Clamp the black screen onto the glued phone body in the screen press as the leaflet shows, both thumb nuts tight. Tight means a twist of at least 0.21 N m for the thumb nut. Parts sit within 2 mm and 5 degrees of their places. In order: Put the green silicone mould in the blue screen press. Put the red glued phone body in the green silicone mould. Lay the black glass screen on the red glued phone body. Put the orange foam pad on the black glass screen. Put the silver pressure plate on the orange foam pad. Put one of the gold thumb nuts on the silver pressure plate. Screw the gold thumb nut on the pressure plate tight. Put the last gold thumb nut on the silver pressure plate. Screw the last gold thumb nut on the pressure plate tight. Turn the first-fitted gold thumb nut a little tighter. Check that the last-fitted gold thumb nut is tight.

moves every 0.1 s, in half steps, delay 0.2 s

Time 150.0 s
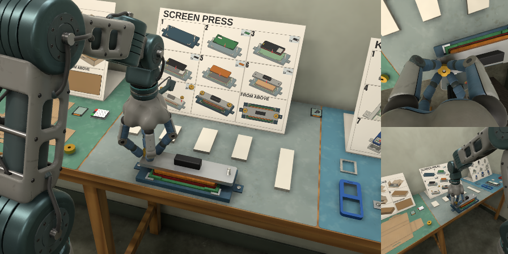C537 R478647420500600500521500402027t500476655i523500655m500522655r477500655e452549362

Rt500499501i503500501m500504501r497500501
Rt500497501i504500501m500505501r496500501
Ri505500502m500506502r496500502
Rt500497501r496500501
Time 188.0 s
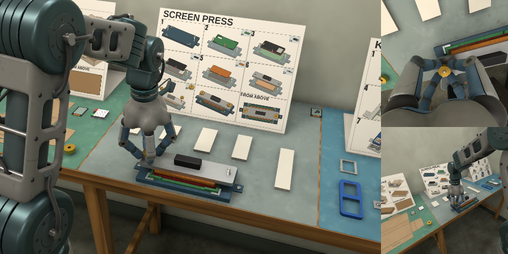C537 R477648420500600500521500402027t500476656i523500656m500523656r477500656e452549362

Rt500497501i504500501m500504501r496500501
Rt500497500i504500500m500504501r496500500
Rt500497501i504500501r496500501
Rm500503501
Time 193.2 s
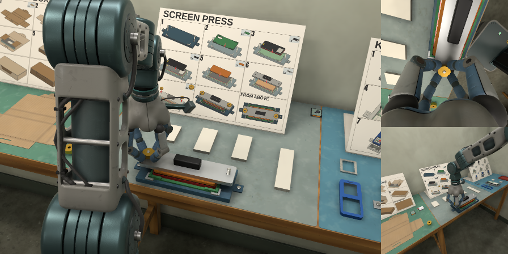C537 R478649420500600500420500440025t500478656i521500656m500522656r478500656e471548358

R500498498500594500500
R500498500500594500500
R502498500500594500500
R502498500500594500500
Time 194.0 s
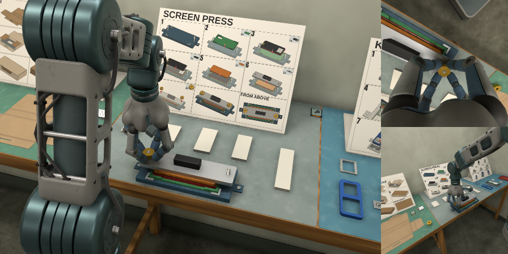C537 R477648421500600500426500568025t500478656i521500656m500522656r478500657e465547359

R502498500500510500500
hold
hold
R500500500500538500500
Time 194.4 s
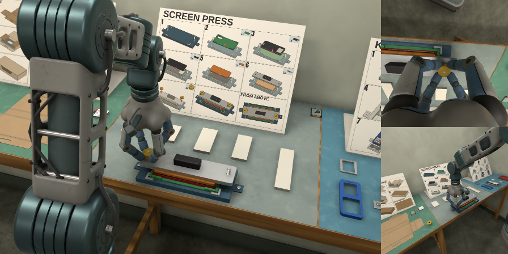C537 R477648421500600500447500585025t500478656i521500657m500522656r478500657e464547359

R500500500500578500500
R500498500498592500500
R500498498498594500500
R502498498500594500500
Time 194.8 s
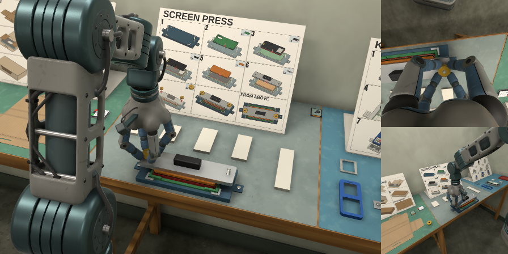C537 R477649421500600500480500598024t500478656i521500657m500521656r478500657e462547360

R502498498500594500500
R502498498500594500500
R502498498500594500500
R500498498500592500500
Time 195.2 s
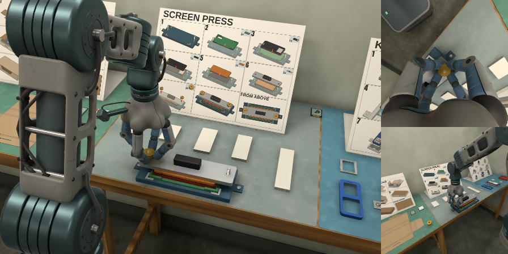C537 R477649421500600500548500588025t500478656i521500657m500521656r478500657e460548361

R500498498500586500500
R502498498500554500500
R500498498500520500500
hold
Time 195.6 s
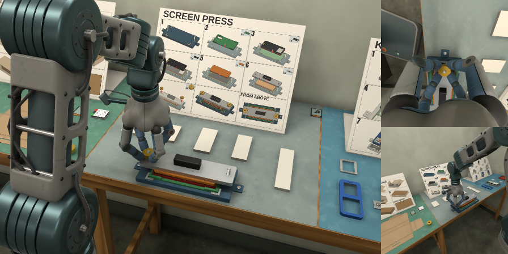C537 R478649421500600500591500542024t500478656i521500657m500521656r478500657e458548361

hold
R500498498500538500500
R500498498500576500500
R500498498500592500500
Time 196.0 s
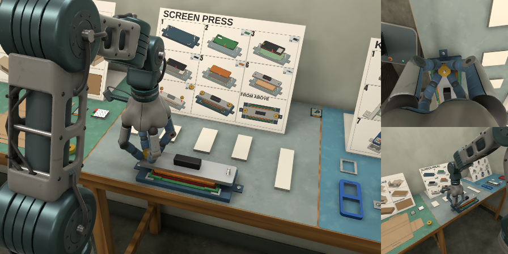C537 R478649421500600500594500535024t500478656i521500657m500521656r478500657e457548361

R500498498500594500500
R500498498498594500500
R500498498498594500500
R500498498500594500500
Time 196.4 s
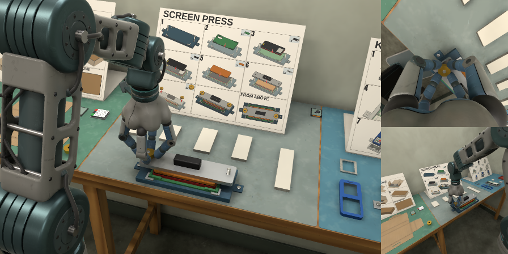C537 R478649421500600500595500468024t500478656i521500657m500521656r478500657e455548362

R500498498500592500500
R500498498500592500500
R500498498500588500500
R500498498500556500500
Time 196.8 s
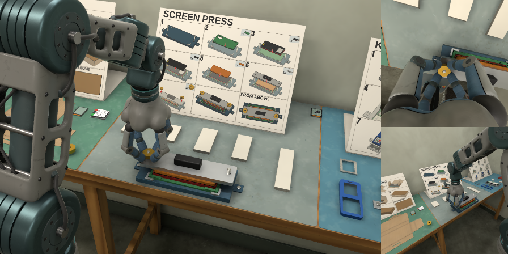C537 R478649421500600500552500415024t500478656i521500656m500521656r478500657e453549362

hold
hold
R500498498500500500500
hold
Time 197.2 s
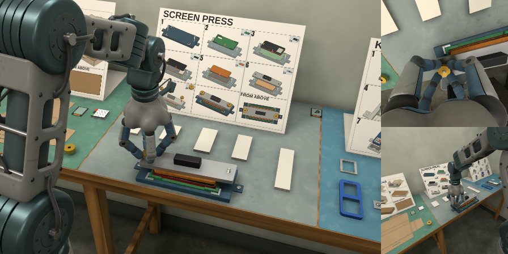C537 R478649421500600500522500402024t500478656i521500656m500521656r478500657e452549362

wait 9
R500498500500492500500
R500498498500458500500
R500498498500420500500
R500498498500400500500
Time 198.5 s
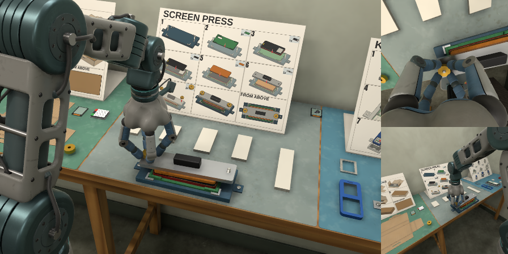C537 R478649421500600500527500404024t500478656i521500656m500521656r478500657e452549362

R500498498500398500500
R500498498500398500500
R500498498500398500500
R500498498500398500500e506500499
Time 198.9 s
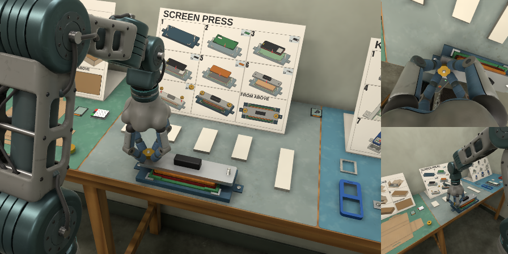C537 R478649421500600500584500445024t500478656i521500657m500520656r479500657e455548361

R498500498498398500500
R498500498498398500500
R498498498500398502500
R498498498500398502500
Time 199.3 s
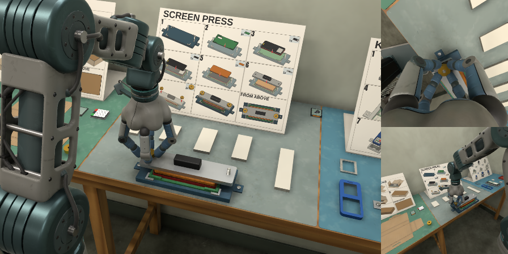C537 R478649421501600500598499518024t500478656i521500657m500520656r479500656e456548361

R498498498500398500500
R500498498500398500500
R500500498498398500500
R500500498498398500500
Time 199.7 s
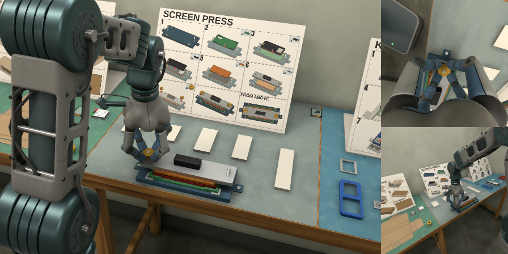C537 R478648421500600501559500581024t500478656i521500657m500521656r479500656e460548360

R500500498500398500500
R500500498500398500500
R500500498500406500500
R502500498500440500500
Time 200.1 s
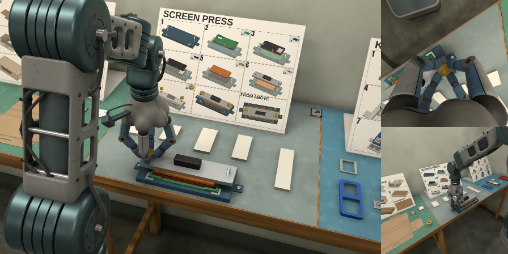C537 R477648421500600500486500599024t500478656i521500657m500521656r479500656e463547360

hold
hold
hold
hold
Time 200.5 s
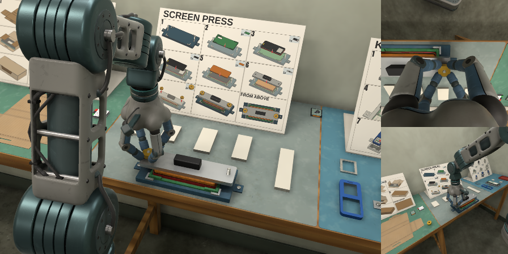C537 R477648421500600500452500588024t500478656i521500657m500521656r479500656e464547359

hold
Rm501491495
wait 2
Rt500502499i494500498m500495498r505500498
Rt500501500i499500500m500499500r501500500
Rt500498500i502500500m500502500r498500500
Rt500496500i504500500m500504500r496500500
Rt500490500i510500500m500510500r490500500
Rt500490500i512500500m500513500r489500500
Rt500493501i509500501m500509501
Rt500497501i504500500
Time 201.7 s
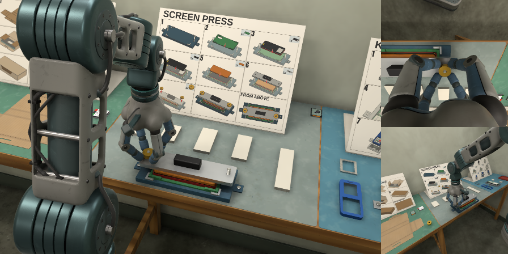C537 R478648421500600500452500588038t500471656i528500657m500528656r472500657e464547359

Ri501500500r497500501
Rt500499500r499500501
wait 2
R500484500
R500468500r499500500
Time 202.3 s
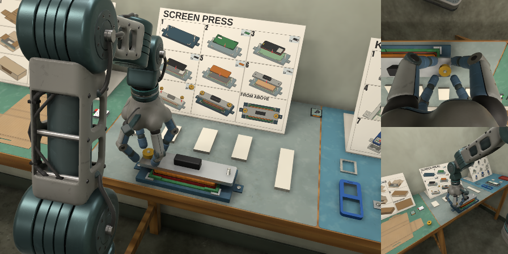C537 R478648421500600500453500588050t500466657i534500657m500535657r466500657e464547359

R500462500
R500466500
R500478500
hold
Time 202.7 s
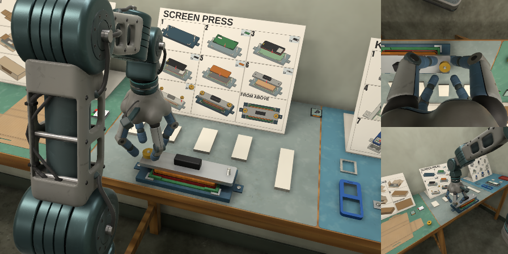C537 R478642421500600501453500588050t500465657i534500657m500535657r465500657e463546356

hold
hold
hold
hold
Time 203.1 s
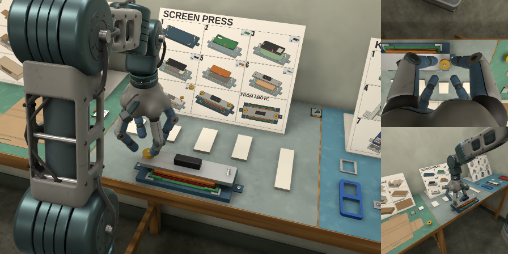C537 R478640421500600500453500588050t500465657i534500657m500535657r465500657e463546356

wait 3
R485498506
R466496512i499500500m500499500r501500500
R452496514500498500500t500503499i494500498m500494498r506500498
R446498513t500500501i499500500m500499500r501500500
R435500518i501500500
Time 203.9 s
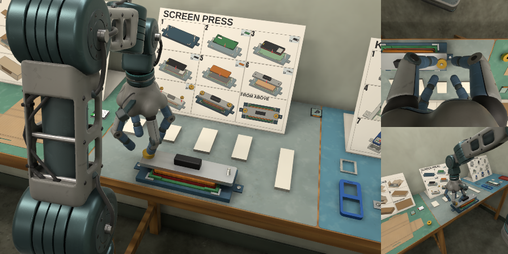C537 R473640422500600500452500588050t500465657i534500657m500534657r465500657e461546357

R423500523500498500500t500499501i501500501m500501501r499500501
R414502526t500501500i502500501m500501501r499500501
R410504525500498500500
R410506525
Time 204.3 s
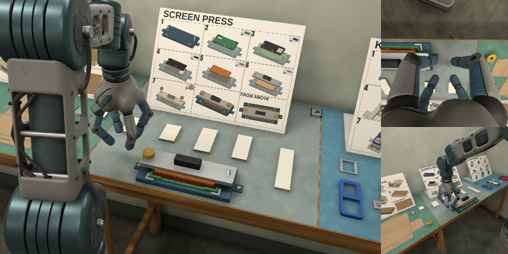C537 R458640426500600500451500587048t500466658i533500657m500533657r467500657e454547360

R417508522500498500500
R425512519
R433516518500498502500
R439522517
